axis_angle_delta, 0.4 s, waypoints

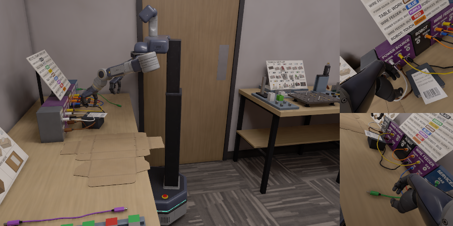R 352 -195 106, -4 11 -99, 69 73 5, 19, tips 15 32 123, 24 67 125, 6 65 125, -10 40 65, -21 39 59. L 378 329 173, 2 -21 -98, -100 -8 0, 28, tips 15 -25 124, 23 -68 125, 7 -69 126, -10 -41 66, -21 -39 59. Base. Camera -150 1757 667, 3 -94 -35, -100 -4 2

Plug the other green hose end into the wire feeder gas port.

right position: -0.8 3.3 -4.9; rotation: -0.02 -0.15 0.99 13.5; gripper: 2.3; thumb: 0.0 -0.4 0.1; index: 0.0 -0.1 0.0; middle: 0.0 0.1 0.1; ring: 0.0 0.0 0.1; little: 0.1 0.0 0.1
left position: 0.0 0.0 0.0; gripper: 2.7; thumb: 0.0 0.0 0.0; index: 0.0 0.1 0.0; middle: 0.0 0.0 0.0; ring: 0.0 0.0 0.0; little: -0.1 0.0 0.0
